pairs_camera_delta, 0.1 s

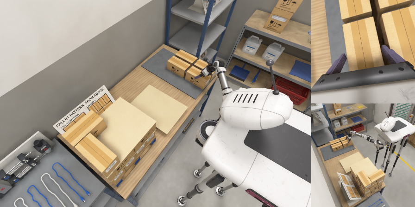R 383 -260 1521, -44 17 88, 64 -64 44, 107. Base. Camera 2081, 0 -56 -83

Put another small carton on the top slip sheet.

position x=+0 y=+0 z=+0 rotation rx=+0.0 ry=+0.2 rz=+0.2 | base forward=+0 left=+0 turn_left=+0.0
